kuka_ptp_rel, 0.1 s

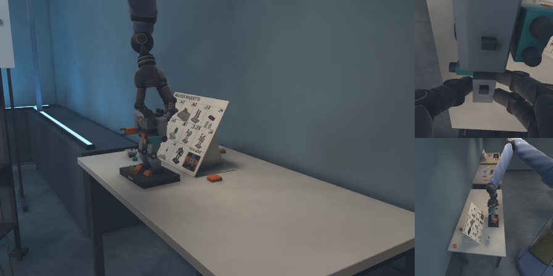R joints 41 118 -80 129 -69 -15 153, 146 -772 228, -26 -26 -93, 67 -74 1, 23, tips 0 -24 176, 15 22 178, -15 22 178. Torso joints 857. Base. Camera -1107 -1105 437, 97 13 -21, 13 -99 0

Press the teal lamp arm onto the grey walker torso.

PTP_REL {A1 0.01, A2 0.33, A3 0.42, A4 0.23, A5 -0.30, A6 0.31, A7 0.03}
GRIP(8.8)
